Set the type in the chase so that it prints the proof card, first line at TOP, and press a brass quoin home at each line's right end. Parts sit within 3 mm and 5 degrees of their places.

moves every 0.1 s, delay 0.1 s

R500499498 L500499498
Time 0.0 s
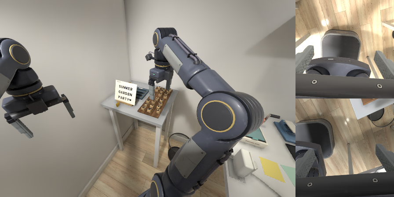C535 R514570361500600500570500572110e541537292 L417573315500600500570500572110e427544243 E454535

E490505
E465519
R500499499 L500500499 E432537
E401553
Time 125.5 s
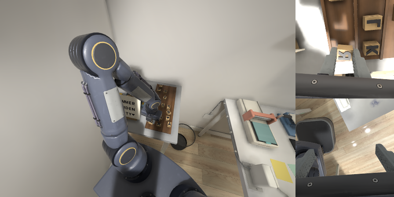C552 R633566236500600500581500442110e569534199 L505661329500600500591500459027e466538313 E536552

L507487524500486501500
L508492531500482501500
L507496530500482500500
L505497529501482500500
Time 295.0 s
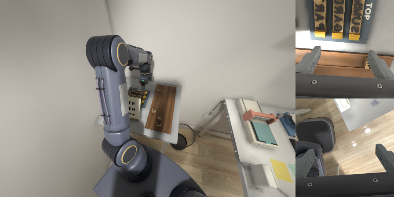C552 R632566236500600500581500442110e569534199 L495640384500600500524500597085e471542321 E536552

L500481491500500500509
L500485493
L499488494
L499491496
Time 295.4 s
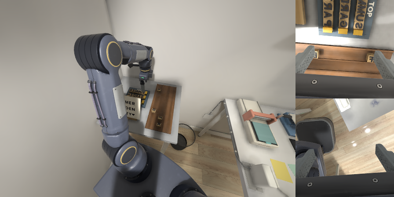C552 R633566236500600500581500442110e569534199 L496632381500600500524500597107e468539316 E536552

L499494497
hold
hold
hold
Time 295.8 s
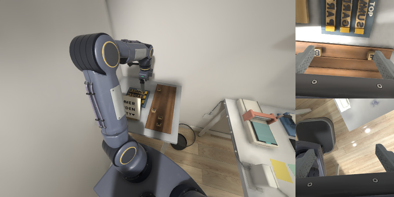C552 R633566236500600500581500442110e569534199 L495629380500600500524500597107e467538314 E536552

L499499499
hold
hold
hold
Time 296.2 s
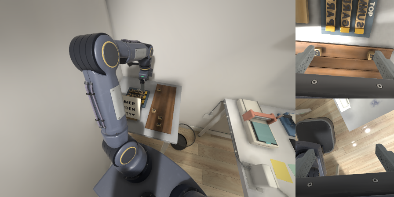C552 R632566236500600500581500442110e569534199 L495629380500600500524500597107e467538314 E536552

hold
hold
hold
hold
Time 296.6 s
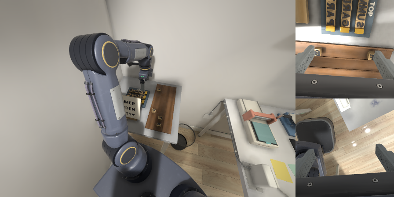C552 R633566236500600500581500442110e569534199 L495629380500600500524500597107e467538314 E536552

done
